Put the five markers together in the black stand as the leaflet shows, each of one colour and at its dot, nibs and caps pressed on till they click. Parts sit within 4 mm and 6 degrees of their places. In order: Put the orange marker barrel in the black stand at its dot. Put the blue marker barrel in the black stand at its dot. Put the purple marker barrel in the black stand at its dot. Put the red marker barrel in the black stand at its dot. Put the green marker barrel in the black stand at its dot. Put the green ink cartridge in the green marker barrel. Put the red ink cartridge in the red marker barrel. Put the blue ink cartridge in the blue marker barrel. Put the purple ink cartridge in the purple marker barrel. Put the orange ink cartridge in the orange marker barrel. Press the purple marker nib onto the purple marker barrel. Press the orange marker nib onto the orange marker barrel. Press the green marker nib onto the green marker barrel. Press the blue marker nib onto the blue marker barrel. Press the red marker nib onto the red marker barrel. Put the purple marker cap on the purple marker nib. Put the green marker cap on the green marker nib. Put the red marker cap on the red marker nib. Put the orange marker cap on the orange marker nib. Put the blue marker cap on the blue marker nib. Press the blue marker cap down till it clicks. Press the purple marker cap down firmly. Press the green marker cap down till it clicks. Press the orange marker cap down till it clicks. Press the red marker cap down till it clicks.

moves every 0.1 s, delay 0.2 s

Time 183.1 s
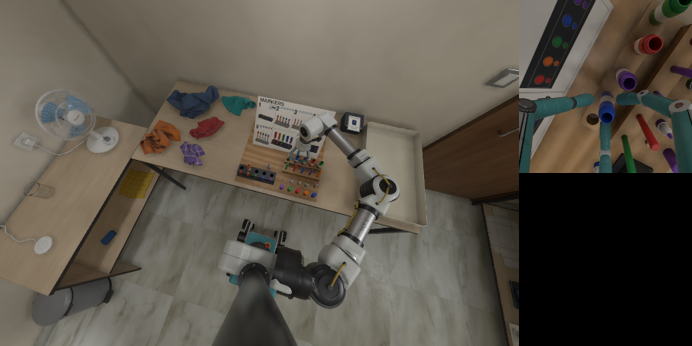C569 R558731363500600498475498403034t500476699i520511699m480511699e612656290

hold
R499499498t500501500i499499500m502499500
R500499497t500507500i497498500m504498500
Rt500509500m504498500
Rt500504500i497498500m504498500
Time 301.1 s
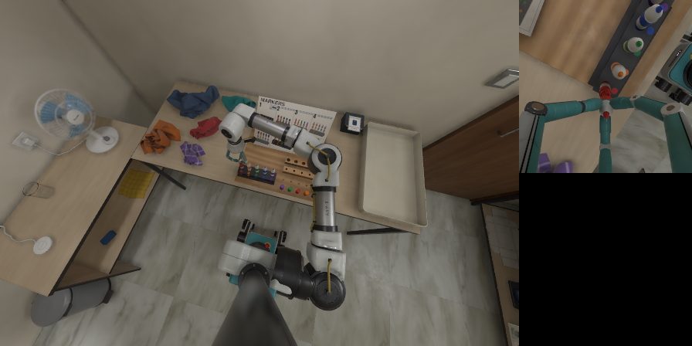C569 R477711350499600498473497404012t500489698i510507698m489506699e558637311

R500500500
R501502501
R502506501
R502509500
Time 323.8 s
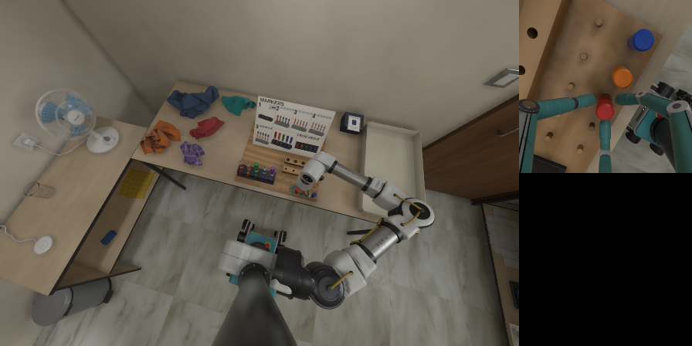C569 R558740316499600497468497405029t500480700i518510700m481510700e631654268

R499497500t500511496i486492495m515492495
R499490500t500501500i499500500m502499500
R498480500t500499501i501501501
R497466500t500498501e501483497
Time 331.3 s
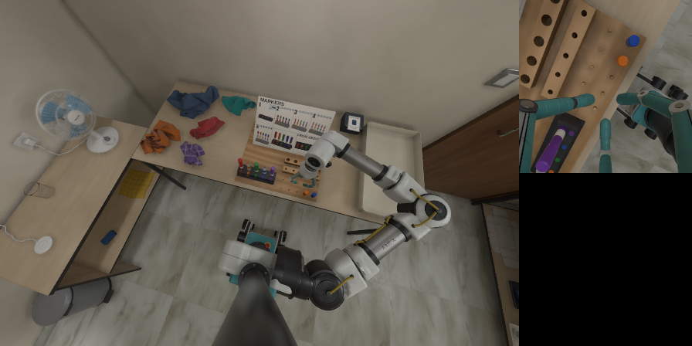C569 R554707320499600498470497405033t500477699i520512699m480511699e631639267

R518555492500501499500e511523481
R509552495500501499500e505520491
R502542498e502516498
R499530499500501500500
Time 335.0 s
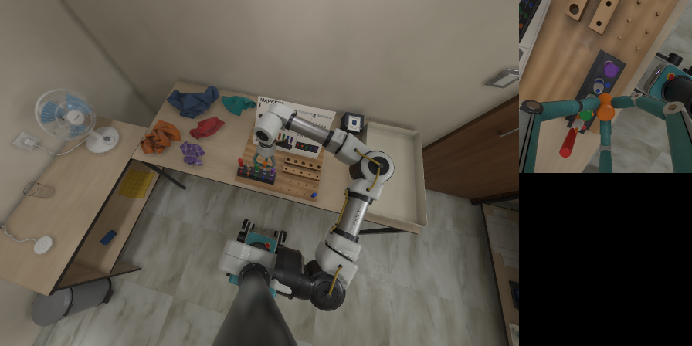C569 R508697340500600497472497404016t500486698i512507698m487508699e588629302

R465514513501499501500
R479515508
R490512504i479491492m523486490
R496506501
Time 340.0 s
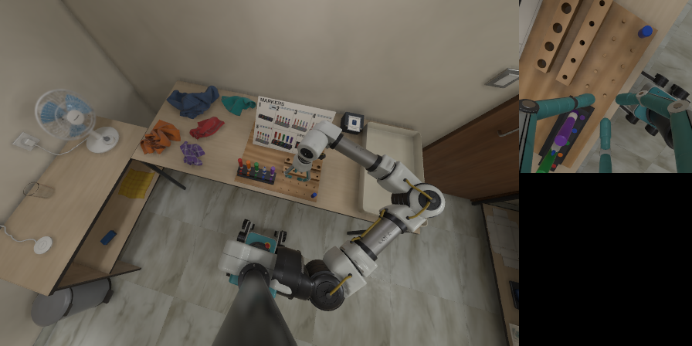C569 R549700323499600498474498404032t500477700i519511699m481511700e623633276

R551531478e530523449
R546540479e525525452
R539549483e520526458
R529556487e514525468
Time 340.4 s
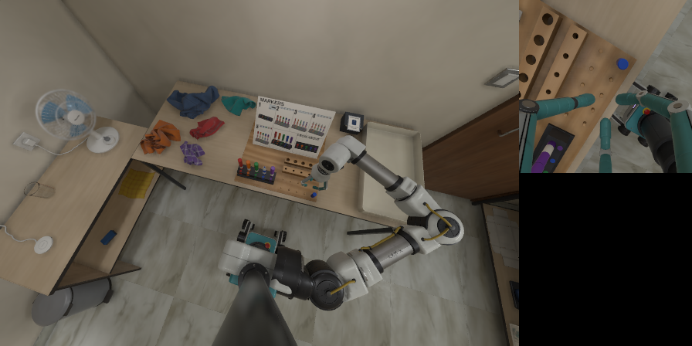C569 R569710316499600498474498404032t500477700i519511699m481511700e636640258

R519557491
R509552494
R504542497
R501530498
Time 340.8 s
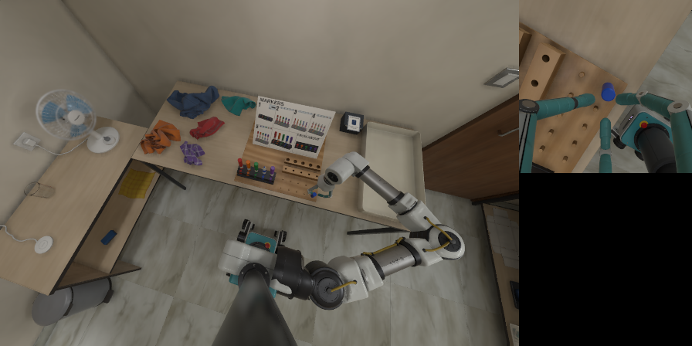C569 R579730311499600497474497404032t500477700i519511699m481511700e641649247

R500519498
hold
hold
hold
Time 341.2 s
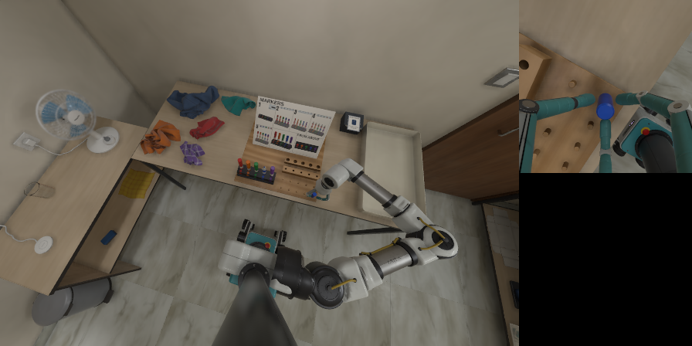C569 R580740311499600497474497404032t500477700i519511699m481511700e641654246

Rt500504500i498499500m503498500
R499499500t500506500i496498500m505497500
Rt500506500i496498500
Rt500502499i498499499m502499499
R499497499t500507498i493496498m508496498
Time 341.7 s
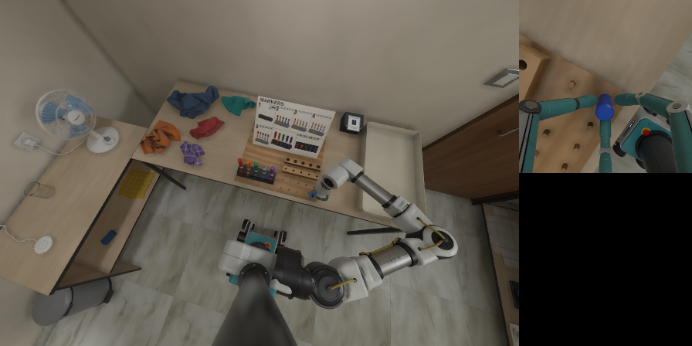C569 R580741311499600497474497404026t500481700i517510699m484509700e641654246

R499490499t500510497i488493496m512493496
R499480500t500513496i485491495m516491494
R498465501t500510497i487492496m513492495
R496451502t500507498i490494497m510493496e501481497
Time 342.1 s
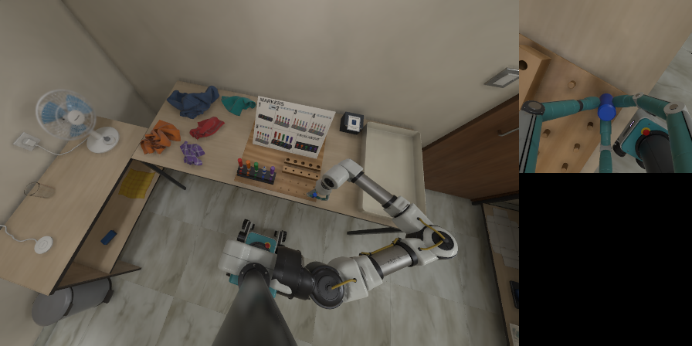C569 R580740311499600497474497404018t500486699i514508699m487508699e641654246

R490442504t500505498i493496497m508495497e498477504
R483438507t500504499i495497498m506496498e494474513
R473440511t500503500i496498499m505497499
R465444514t500504499i495498498m506497498
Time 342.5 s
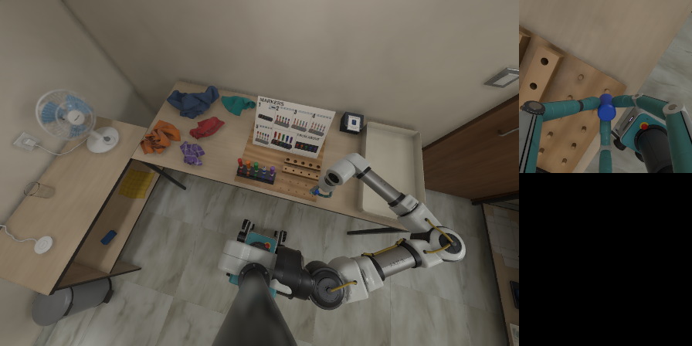C569 R579725312499600498474498404018t500486699i514508699m487508699e641648246

R456453518t500504499i495498499m506497498
R449463520t500503499i496498499m504498498
R443475522t500501500i497499500m503498499
R440482523i498499499m502498499e465483549
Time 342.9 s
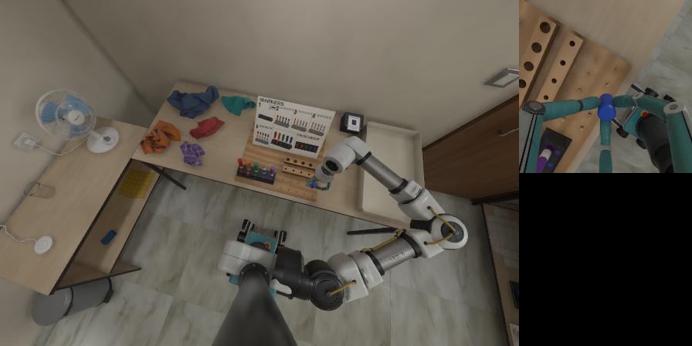C569 R570707316499600498474498404019t500485699i514509699m487508700e635639257

R439490525
R439494526t500501499i499499499m502499499
R439498528
R440499529i498499500
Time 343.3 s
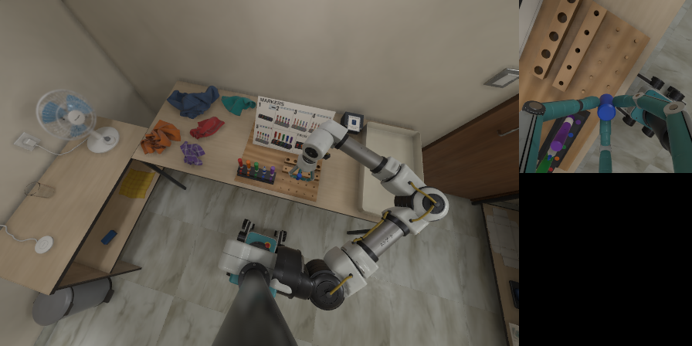C569 R548698325500600497474497404020t500485700i515509699m486508699e623633277

R441501528t500505499i493497498m507496498
R443504525t500509497i488494496m512493496
R449508521t500510497i487493495m513492495e459501527
R458512517t500508497i490494496m511494496
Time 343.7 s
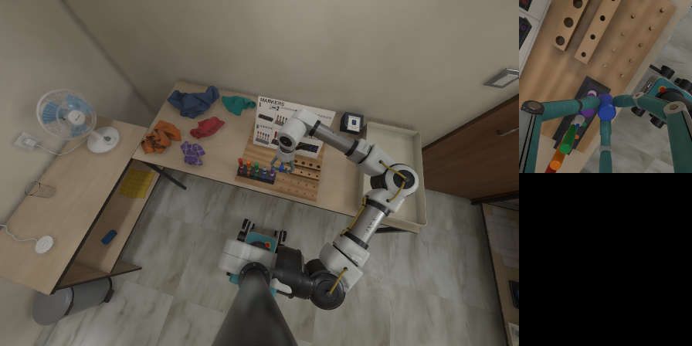C569 R527699335500600497474497404019t500485699i514509699m486508699e606632293

R471514511t500506498i491495497m510495497
R483514506m509495497
R492509502
R497504500m510495497
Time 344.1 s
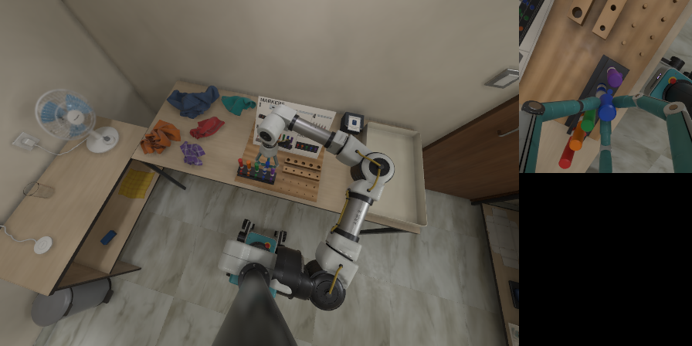C569 R513701341500600497474497404018t500486699i514509699m487508699e592631301

hold
hold
hold
R498502499t500505499i492495498m509495497
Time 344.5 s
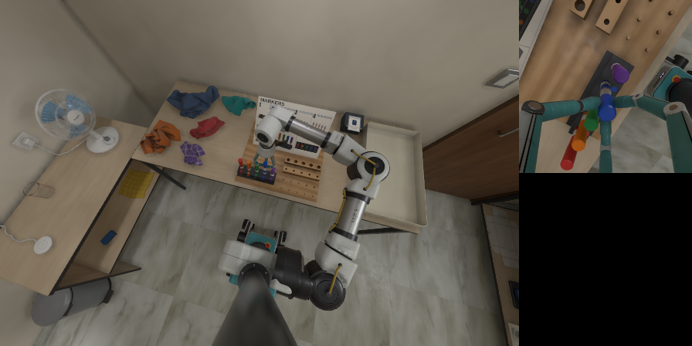C569 R510704342499600497474497404018t500486699i514509699m487508699e591633302

R498505500
R498511500i492495497
R498515500t500504499i493497497m507496497
R498517500t500503499i495498498m506497498
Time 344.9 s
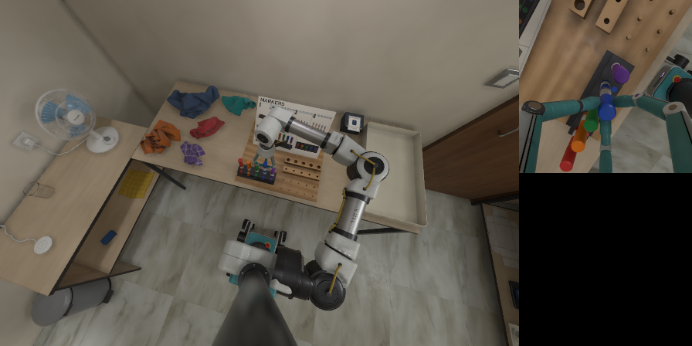C569 R510705342499600497474497404018t500486699i514508699m487508699e591633302

R499517500t500502500i496498499m505498499
R499515500t500503499i495498498m506498498
R499512499i494497498m506497498
R499507500t500503499i495498499m505498498
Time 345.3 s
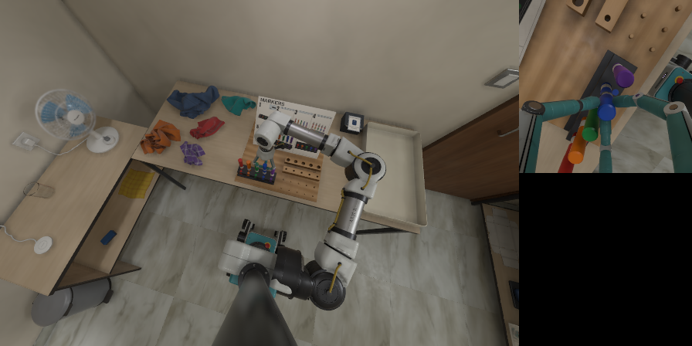C569 R510712342499600497474497404019t500485699i514509699m487508699e591636303

Rm506497498
Rt500504499i493497498m507496498
hold
hold
Rt500502500i497498499m503498499
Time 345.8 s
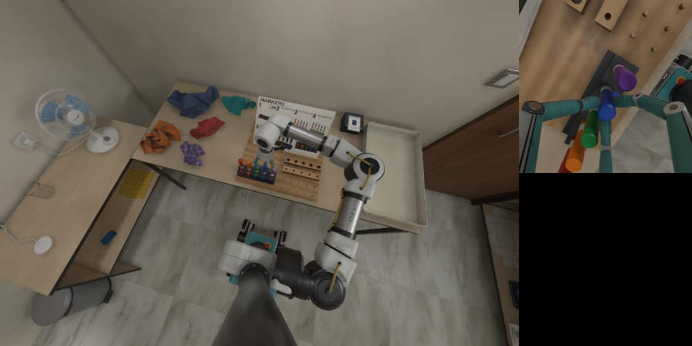C569 R510714343499600497474497404019t500485699i514509699m487508699e591638303

R499499499t500499500i500500501m500501500
R499498499i501501500m499501500
R499495499t500498500i501501500m499501500
R498486499t500498500i502501500m498501500
R498478499t500497500i503501500m498501500
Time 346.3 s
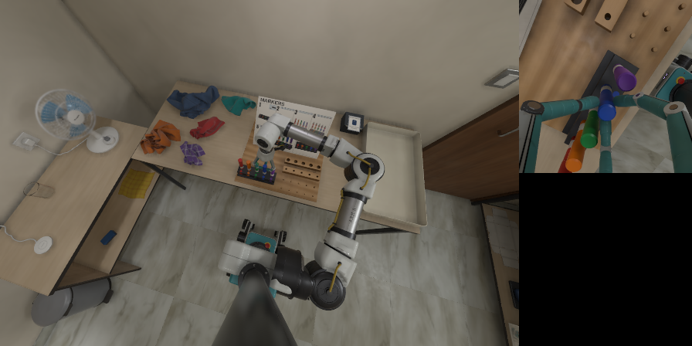C569 R510714342499600497474497404021t500484699i515509699m485509699e591638303

R499477499t500497500i502501500m498501500
R499482499m498501500
R499489500
Rt500499500
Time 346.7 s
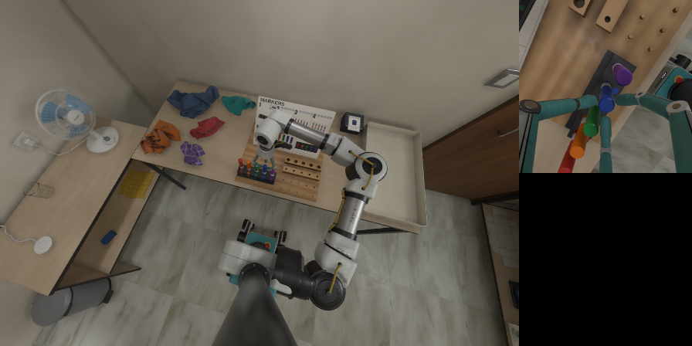C569 R510708342499600497474497404028t500480699i518511699m483510699e591635302

hold
R499499499
hold
Rt500503500i498498500m502498500
Rt500505500i496497500m504497500
Rt500505500m504497500
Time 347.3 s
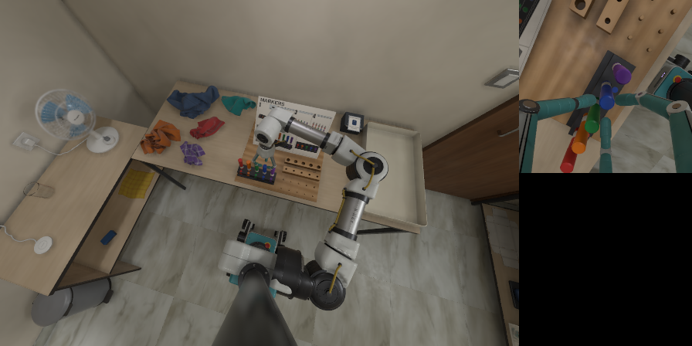C569 R510706342499600497474497404029t500479699i518511699m482511699e590634302

Rt500505500i496498500m504498500
Rt500505500i496498500m504498500
Rt500505500i496498500m504498500
Rt500504500i496498500m504498500
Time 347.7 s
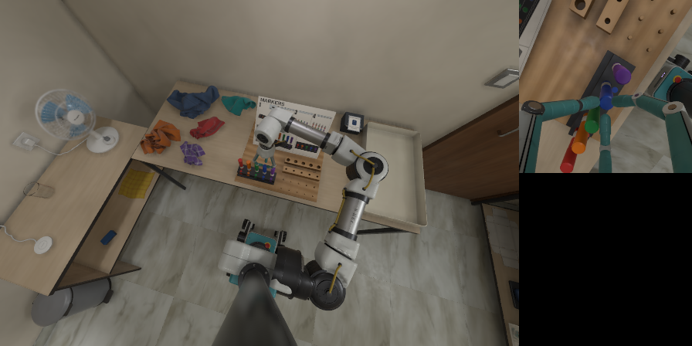C569 R510706342499600497474497404018t500485699i514508699m487507699e591634302

Rt500503499i496498499m504498499
Rt500512495i484491493m516491493
Rt500502499i497498499m503498499
Rt500507498i490494496m510494496
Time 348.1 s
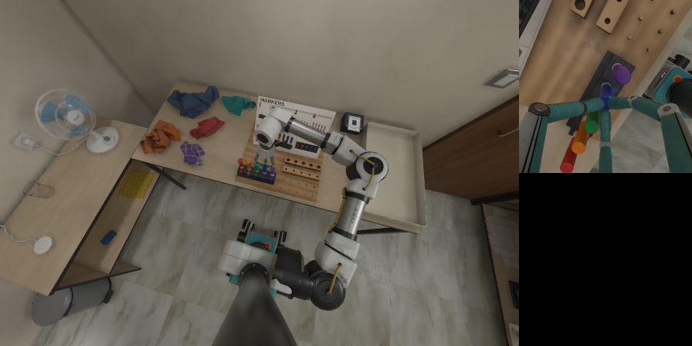C569 R510706342499600497474497404006t500491699i508505699m492505699e591634302

R498500498t500515494i481489491m519489491
R498502497t500516494i480489490m520489490
R499504497t500497502i503502502m497502502
R499506499
R500507500
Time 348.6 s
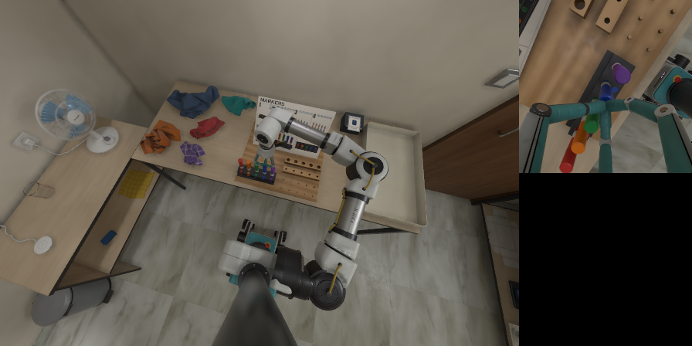C569 R510706342499600497474497404000t500495697i504502698m496502698e590634302

R499509500
R499509499
R499511499
R500511499t500499500
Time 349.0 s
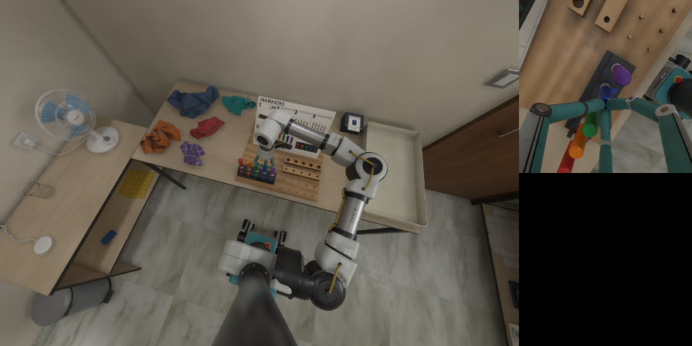C569 R510709342499600497474497404003t500492699i507504699m493504699e591635302

hold
hold
hold
R499502500t500504499i494497498m506497498
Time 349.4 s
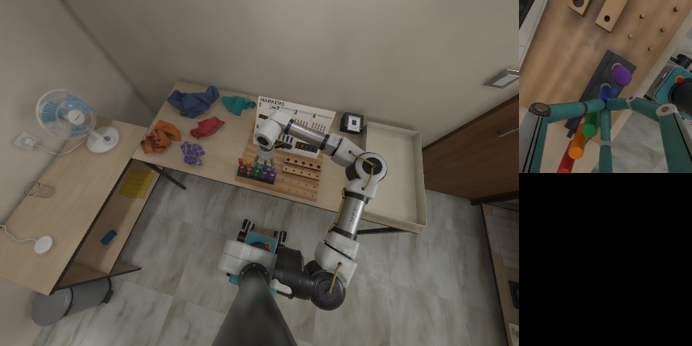C569 R510709343499600498474498404003t500492699i507504699m493504699e591636303

R500495499t500509497i488493495m512493495
R501490498t500512495i484491493m516491493
R505486496t500510496i487493494m513492494
R514488494t500497502i503502502m497502502
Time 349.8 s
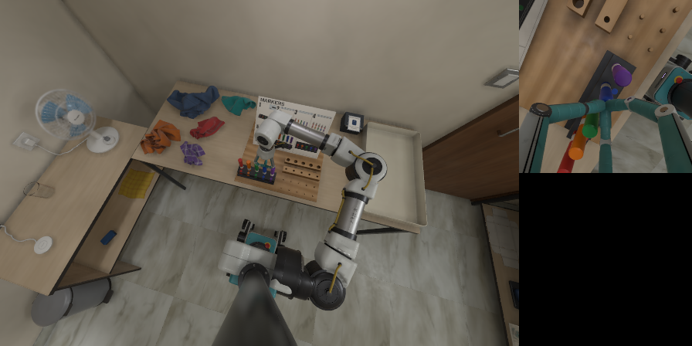C569 R510709342499600497474497404000t500494698i505502698m496502698e591636302

R522494493t500497502
R525498492
R523500492
R514504494
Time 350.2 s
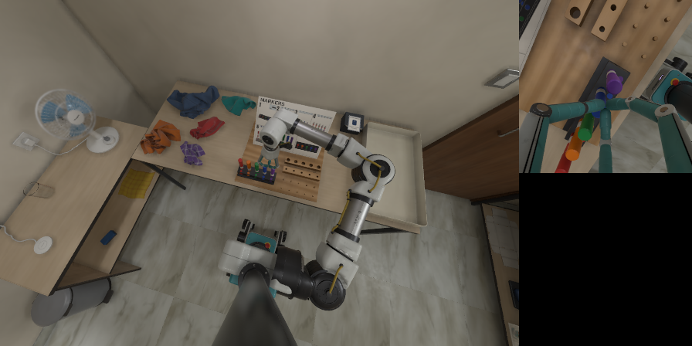C569 R516706340499600498474497404003t500492700i507504700m493504700e595634300

R506508497
R500511499
R498511500
R498511499
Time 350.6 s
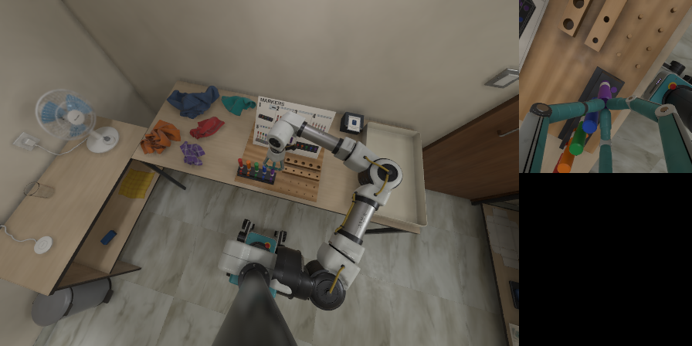C569 R521707339499600497474497404004t500492700i507504700m493504700e600635297

R498512499e502505500
Re501502500
hold
Rt500499501
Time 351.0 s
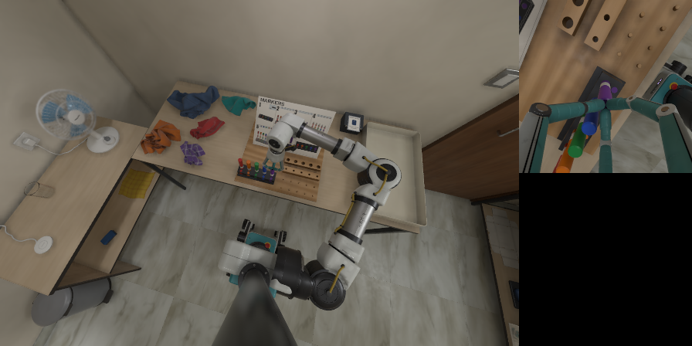C569 R521709340499600498474498404003t500492699i507504699m493504699e601636298

hold
Rm499500501
R500510500
R500504499
R499496499t500498501
R494491500
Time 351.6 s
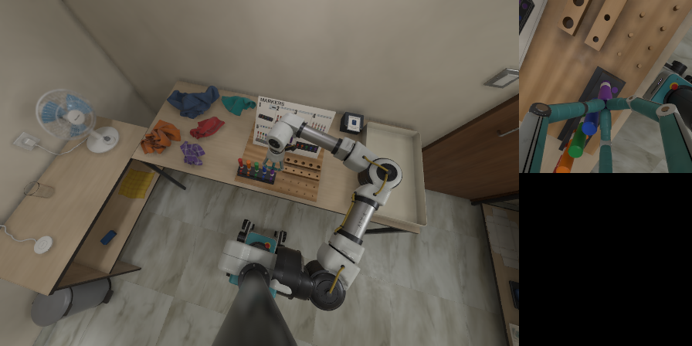C569 R521709340499600498474498404003t500492699i507504699m493504699e600635298

R487487502i500501501
R476489504t500501500
R467495508
R460499510
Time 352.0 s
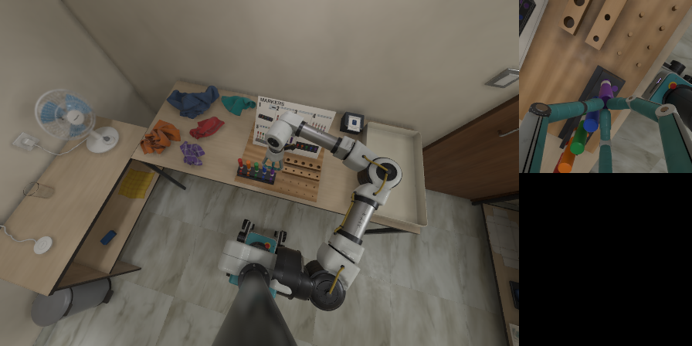C569 R520707339499600497474497404005t500491700i508504700m492504700e598634297

R457499511
R461499509i500499500
R469500507
R482504504
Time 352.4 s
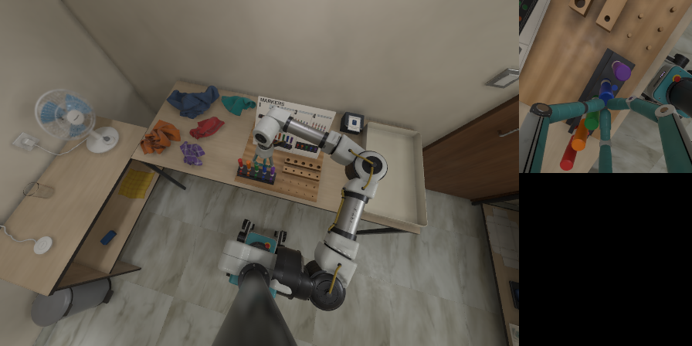C569 R507705342500600497474497404005t500492700i507505700m492504700e587633303

R492508502
R497511500
R499512500
R499511500
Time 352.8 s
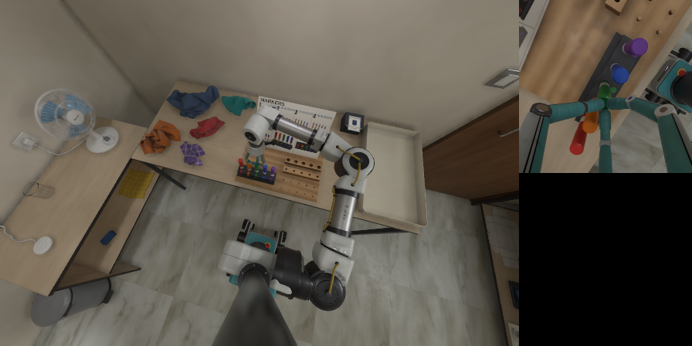C569 R500706344500600497474497404004t500492700i507504700m492504700e581634306

R499511500i500501500
R500511500i500501500m501500500
hold
hold
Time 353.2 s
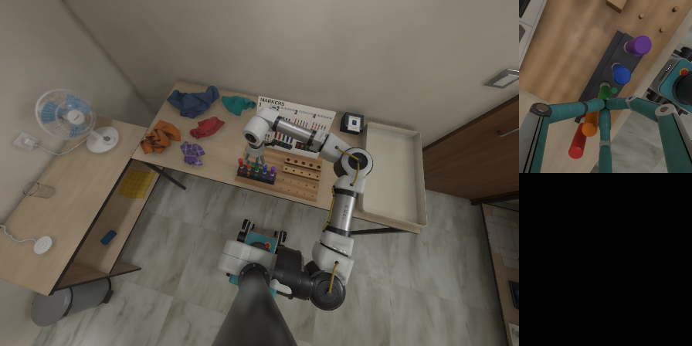C569 R499709345499600498474497404004t500492700i507504699m492504699e581635307

hold
R500502500
R499495499t500499500
R496490499
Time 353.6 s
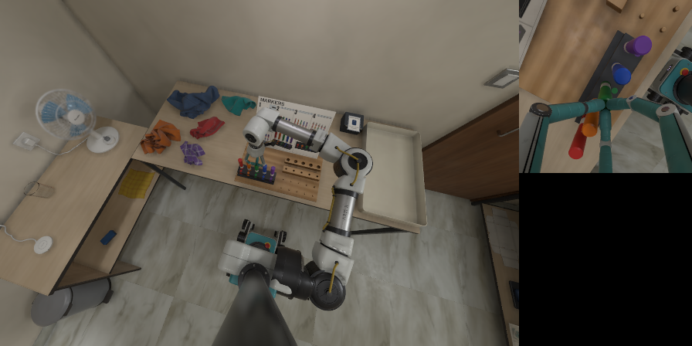C569 R499709346499600498474498404004t500492699i507504699m492504699e580635307

R492487500t500499500
R484489502
R476495505
R472500506
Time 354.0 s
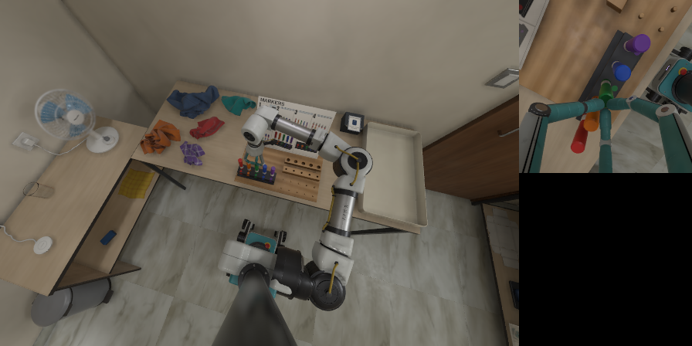C569 R498706345499600497474497404004t500491699i507505700m493504700e579634306

R474502505
R483505503
R491508502
R497510501
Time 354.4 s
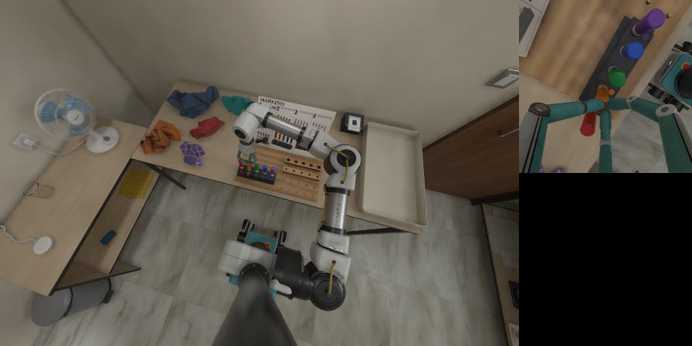C569 R490706347500600497474497404004t500491699i507505700m493504700e571633308

R499510500
R499509499
R499511498t500501500m499501500
hold
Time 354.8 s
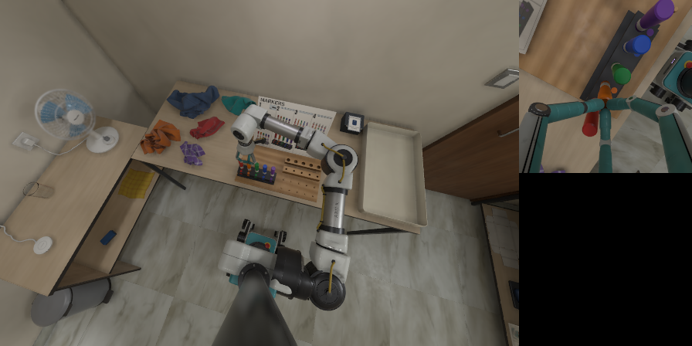C569 R488708347499600497474497404004t500491699i507504699m493504699e570635309

hold
Rt500502499i497497499m503498499
Rt500507498i491494497m509494497
Rt500512495i484490493m516491493
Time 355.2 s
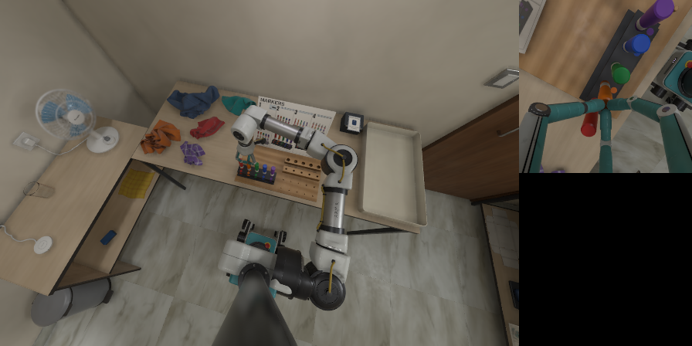C569 R488709348499600498474498404004t500492699i507505699m493504699e570635310

Rt500516494i479488490m521488490
R500508500t500514494i481489491m519489491
R500507500t500514495i480489491m520489491
R500500500
R499493500t500515494i479488490m521488490
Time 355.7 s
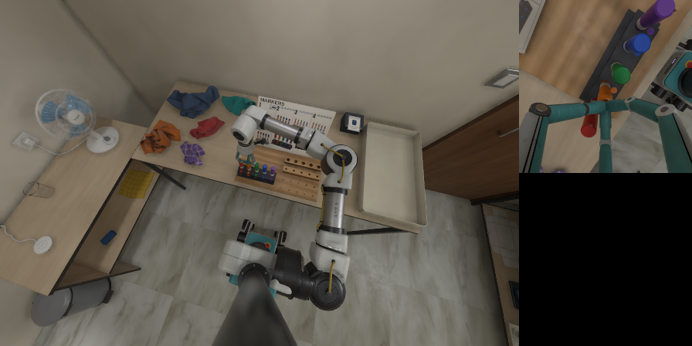C569 R488709348499600498474498404000t500495697i504502697m496502697e569636310

R497488500
R493485500t500514495i481489491m520489491
R484489502t500513495i482490491m518490491
R476495505t500512495i483490492m517490492
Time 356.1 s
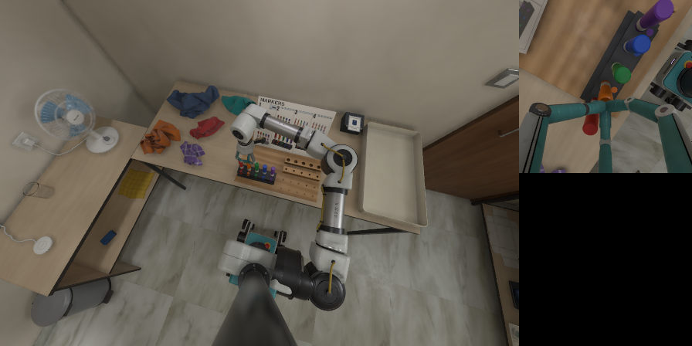C569 R488708347499600497474497404000t500495697i504502697m496502697e569635309

R472499507t500511496i485491493m516491493
R475501507t500510496m515491493
R483504504i486492494m515492494
R492508502t500509497i487492494m514492494
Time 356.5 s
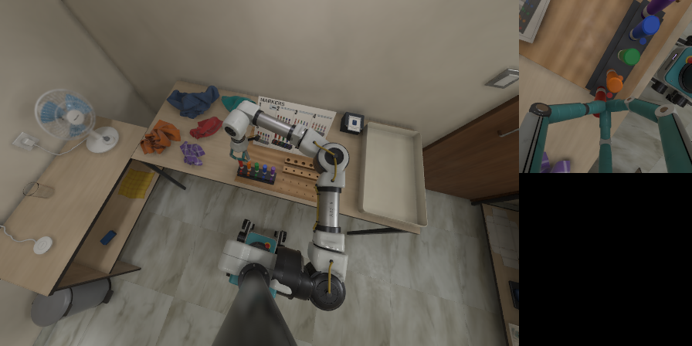C569 R480705349499600497474497404000t500495697i504502697m496502698e562634310

R498510500
R499511499i488493495m513493494
R499510498t500508497m512493495
R499509499i489494495m511494495
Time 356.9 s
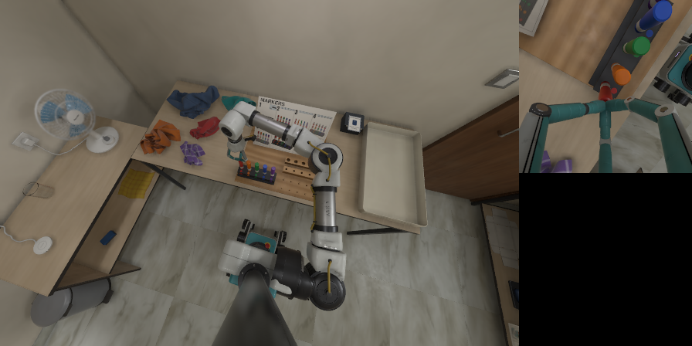C569 R478708350499600497474497404000t500495698i504502698m496502698e558635311

R500509499t500507498i490495496m510495496
Rm510494496
Rt500509497i487493495m513493495
Rt500510496i486492494m514492494
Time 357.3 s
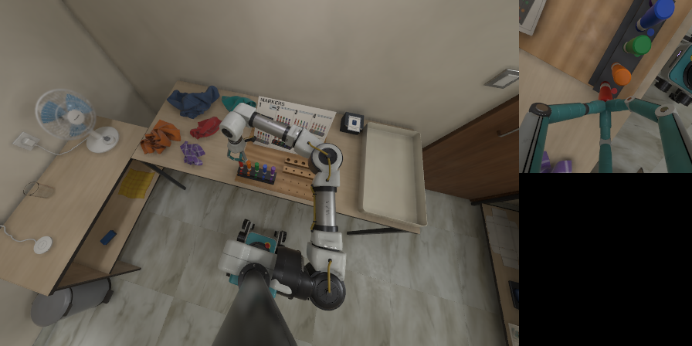C569 R477709351499600498474498404000t500495697i505502697m496502697e558636312

hold
R499506500t500509497
R499497500t500497500i499500499m501500499
R501486499t500473503i522513503m478513503
R507471496t500461503i538522503m462523503
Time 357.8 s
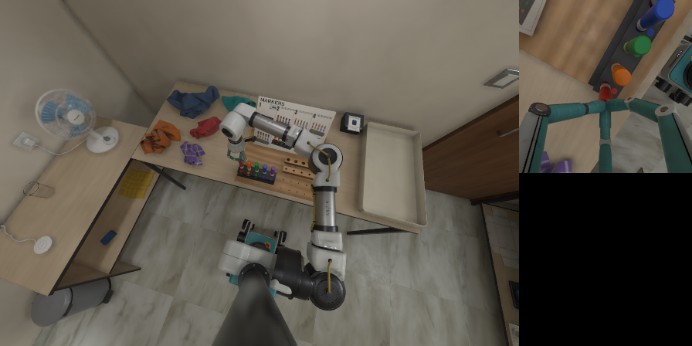C569 R477709351499600498474497404000t500494697i504502697m496502697e558636312

R516459493t500464501i535520501m465520501
R529460489m481511499
R540467486
R547477484i501501500
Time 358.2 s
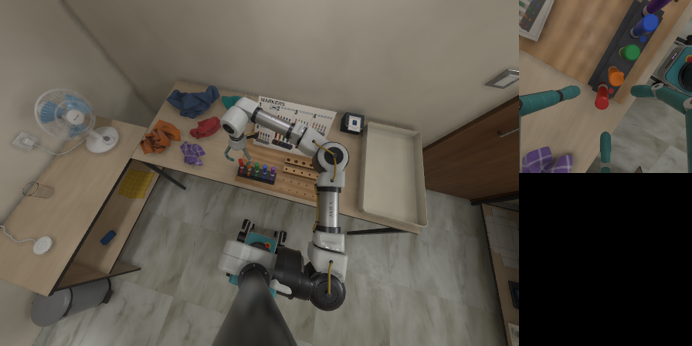C569 R481699349499600498474498404083t500452700i542524700m459524700e561632310

R549483484
R545489485
R538493486
R528496489
